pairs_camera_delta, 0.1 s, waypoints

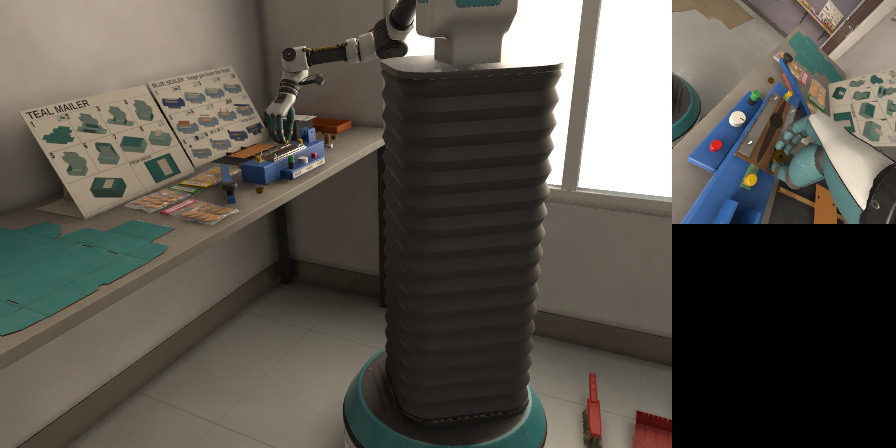R -160 -266 1731, 5 92 39, -53 35 -77, 17, tips 15 30 124, 23 62 125, 7 62 125, -10 41 60, -22 40 54. Base. Camera 1277, -5 -92 -38

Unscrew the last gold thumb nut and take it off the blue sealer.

position x=+1 y=+0 z=+0 rotation rx=-2.1 ry=-38.0 rz=-15.8 grip=+1 thumb thumb_x=+0 thumb_y=-1 thumb_z=+0 index index_x=+0 index_y=+2 index_z=+0 middle middle_x=+0 middle_y=+2 middle_z=+0 ring ring_x=+0 ring_y=+0 ring_z=+0 little little_x=+0 little_y=+0 little_z=+0 | base forward=+0 left=+0 turn_left=+0.0
